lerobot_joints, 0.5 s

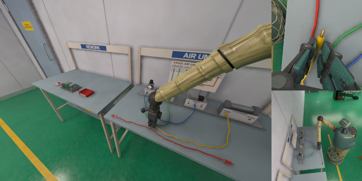R joints 136 8 40 121 -57 -41 -1, 569 27 46, 2 -2 -100, 98 -22 3, 14. Torso joints 580. Base. Camera 137 26 599, 81 24 -54, 28 -96 0
{"j1.pos": 136.2, "j2.pos": 8.3, "j3.pos": 40.1, "j4.pos": 121.3, "j5.pos": -57.2, "j6.pos": -40.7, "j7.pos": -1.1, "grip.pos": 12, "t1.pos": 579.9, "forward.pos": 0.0, "left.pos": 0.0, "turn_left.pos": 0.0}

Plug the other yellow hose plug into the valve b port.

{"j1.pos": 148.0, "j2.pos": 11.4, "j3.pos": 27.0, "j4.pos": 127.4, "j5.pos": -65.0, "j6.pos": -25.5, "j7.pos": 18.3, "grip.pos": 0, "t1.pos": 580.2, "forward.pos": 0.0, "left.pos": 0.0, "turn_left.pos": 0.0}
